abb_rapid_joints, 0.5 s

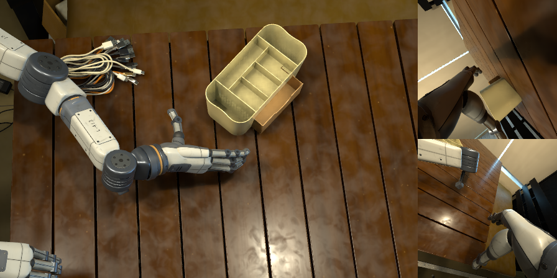R joints 99 26 -73 75 -95 76 -169, 550 -39 131, 0 0 -100, 79 62 0, 96, tips 15 -12 123, 21 106 124, 4 106 125, -13 107 122, -28 104 102. L joints 76 14 -45 38 -18 -85 -15, 624 384 81, -25 92 -30, -96 -19 22, 96, tips 20 33 111, 21 -129 107, 4 -131 108, -13 -131 104, -31 -125 84. Torso joints 433. Camera 879 44 1266, -19 26 -95, 76 65 2
T_ROB_R: MoveAbsJ [98.9,26.2,-73.2,74.6,-95.1,75.7,-168.5], vmax, fine, tool0;
T_ROB_R: g_MoveTo 96.0;
T_ROB_R: Set_thumb [15.0,-11.9,123.1];
T_ROB_R: Set_index [21.1,105.6,124.2];
T_ROB_R: Set_middle [4.0,106.2,125.3];
T_ROB_R: Set_ring [-12.5,106.7,121.6];
T_ROB_R: Set_little [-28.1,104.4,102.2];
T_ROB_L: MoveAbsJ [76.3,13.9,-44.9,37.7,-18.3,-85.1,-15.0], vmax, fine, tool0;
T_ROB_L: g_MoveTo 96.0;
T_ROB_L: Set_thumb [19.5,33.4,110.6];
T_ROB_L: Set_index [21.2,-129.3,106.6];
T_ROB_L: Set_middle [4.0,-131.3,108.2];
T_ROB_L: Set_ring [-12.8,-131.0,104.2];
T_ROB_L: Set_little [-31.3,-124.7,83.6];
Set_torso [432.8];

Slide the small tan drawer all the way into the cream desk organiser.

T_ROB_R: MoveAbsJ [98.9,26.2,-73.2,74.7,-95.1,75.7,-168.5], vmax, fine, tool0;
T_ROB_L: MoveAbsJ [75.5,15.5,-43.7,29.6,-18.8,-76.2,-8.7], vmax, fine, tool0;
T_ROB_L: Set_thumb [14.5,36.4,106.6];
T_ROB_L: Set_index [21.2,-129.4,106.5];
T_ROB_L: Set_middle [3.8,-130.9,108.4];
T_ROB_L: Set_ring [-12.7,-131.0,104.1];
T_ROB_L: Set_little [-31.0,-125.1,83.4];
